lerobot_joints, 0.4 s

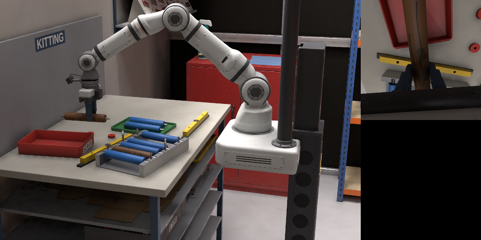R joints -14 43 79 1 58 12, 673 157 148, 0 1 -100, 3 -100 -1, 31. Torso joints 548. Base. Camera -233 2004 780, 27 -91 -30, -96 -28 0
{"j1.pos": -14.2, "j2.pos": 42.7, "j3.pos": 79.5, "j4.pos": 0.7, "j5.pos": 57.7, "j6.pos": 11.8, "grip.pos": 28, "t1.pos": 548.5, "forward.pos": 0.0, "left.pos": 0.0, "turn_left.pos": 0.0}

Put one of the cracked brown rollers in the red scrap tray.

{"j1.pos": -14.1, "j2.pos": 53.7, "j3.pos": 58.2, "j4.pos": 0.7, "j5.pos": 67.6, "j6.pos": 7.8, "grip.pos": 16, "t1.pos": 548.6, "forward.pos": 0.1, "left.pos": 0.0, "turn_left.pos": 0.0}
